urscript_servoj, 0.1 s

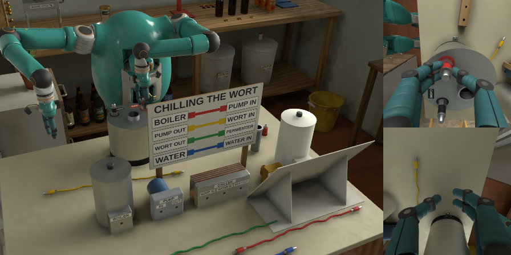R joints 79 99 -79 105 -78 77 18, 391 -454 973, 0 0 -100, -100 -9 0, 21, tips 0 -20 146, 12 19 147, -12 18 146. L joints 102 26 -73 101 -83 89 98, 346 -64 1005, 0 -1 -100, 100 5 0, 13, tips 0 15 145, 12 -16 147, -12 -14 146. Torso joints 485. Base. Camera 1815 -509 1877, -76 35 -55, 40 91 2
servoj([1.3834, 1.7237, -1.3780, 1.8307, -1.3659, 1.3470, 0.3076]) # right
rq_move(212) # right
set_thumb([0.000, -0.020, 0.146]) # right
set_index([0.012, 0.019, 0.147]) # right
set_middle([-0.012, 0.018, 0.146]) # right
servoj([1.7722, 0.4614, -1.2666, 1.7661, -1.4558, 1.5619, 1.7180]) # left
rq_move(229) # left
set_thumb([0.000, 0.015, 0.145]) # left
set_index([0.012, -0.016, 0.147]) # left
set_middle([-0.012, -0.014, 0.146]) # left
set_torso([0.485])
set_base([0.000, 0.000, 0.0000])

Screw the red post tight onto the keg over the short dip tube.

servoj([1.3835, 1.7226, -1.3782, 1.8301, -1.3664, 1.3474, 0.3082]) # right
set_thumb([0.000, -0.020, 0.145]) # right
servoj([1.7614, 0.4539, -1.2533, 1.7664, -1.4713, 1.5802, 1.2600]) # left
rq_move(254) # left
set_thumb([0.000, 0.002, 0.139]) # left
set_index([0.012, -0.003, 0.142]) # left
set_middle([-0.012, -0.002, 0.142]) # left
